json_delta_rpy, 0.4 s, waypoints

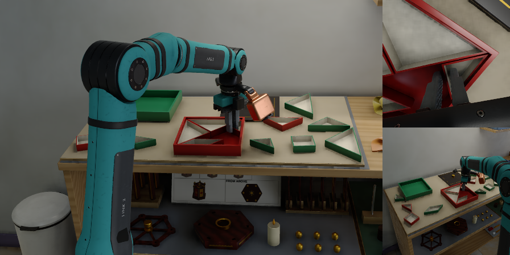R 750 -55 842, 0 0 -100, 88 -48 0, 14. Camera -607 -612 1556, 80 42 -43, 43 -90 -6

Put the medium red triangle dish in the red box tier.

{"arm": {"position": {"x": 0.0, "y": 0.2, "z": 8.6}, "rotation": {"roll": 0.0, "pitch": -0.1, "yaw": 0.0}, "grip": 0.11}}
